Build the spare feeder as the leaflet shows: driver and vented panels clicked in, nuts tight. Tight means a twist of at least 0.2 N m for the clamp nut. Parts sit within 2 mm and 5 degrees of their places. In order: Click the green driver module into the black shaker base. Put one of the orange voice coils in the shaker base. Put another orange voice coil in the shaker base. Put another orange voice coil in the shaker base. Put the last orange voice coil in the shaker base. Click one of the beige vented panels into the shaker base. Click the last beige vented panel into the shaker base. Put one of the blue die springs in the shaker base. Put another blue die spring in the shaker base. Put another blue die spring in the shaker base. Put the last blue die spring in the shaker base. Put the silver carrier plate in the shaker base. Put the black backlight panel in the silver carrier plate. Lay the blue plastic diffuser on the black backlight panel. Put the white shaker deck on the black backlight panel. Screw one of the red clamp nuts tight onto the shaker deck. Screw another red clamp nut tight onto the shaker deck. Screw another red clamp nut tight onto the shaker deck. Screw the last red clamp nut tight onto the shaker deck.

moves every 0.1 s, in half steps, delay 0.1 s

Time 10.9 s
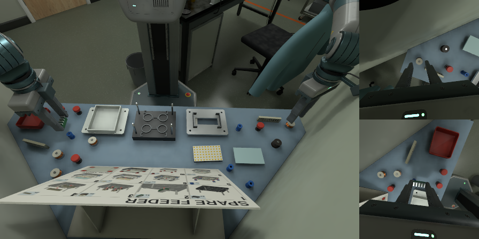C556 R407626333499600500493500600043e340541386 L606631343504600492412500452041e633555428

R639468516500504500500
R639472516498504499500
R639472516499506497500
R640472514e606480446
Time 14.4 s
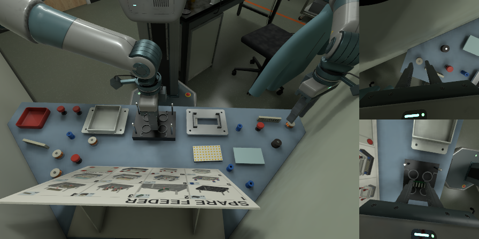C556 R480635339500600500501500600043e401544359 L606631343504600492412500452041e633555428

R498496503
R498492503
hold
hold
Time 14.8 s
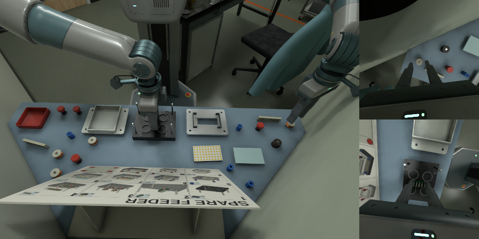C556 R480635339500600500501500600043e400544359 L606631343504600493412500452041e633556428

hold
hold
hold
R498492503500500500511 L499506502
L498516499
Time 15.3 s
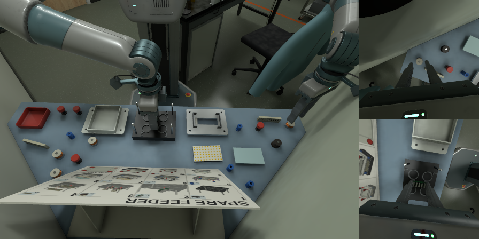C556 R480635339500600500501500600043e400543359 L606631343504600492412500452041e633555428

L499532497
R499496502 L499542497
R499486502 L499544497
R497468501 L499536497
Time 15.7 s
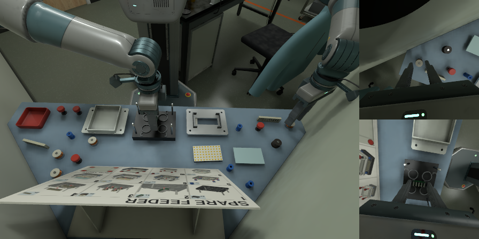C556 R480633339500600500501500600054e400543359 L606636342504600493412500452041e633556427

R491440499500496500500 L500522500
R478418497500488500500 L499512502
R447416486500466500500
R415428477500444500500e427466519 L499500502498500499460
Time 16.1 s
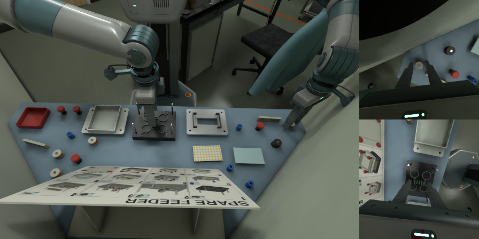C556 R478624339500600500497500600054e399539359 L606640342504600492412500452041e633558426

R385456467500426500500e405484523
R370480461500414500488
R362500461500410500500
R362514461500408500500
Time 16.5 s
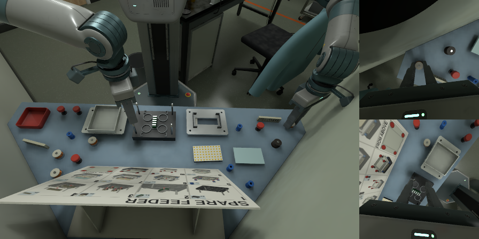C556 R461617333500600500457500590042e384535363 L606641342504600492412500452026e633558426

R362524461499408502500
R367534462499412502500 L499494502
R378544467501424503500 L498482503
R396550472501442503500 L493468503500498500500
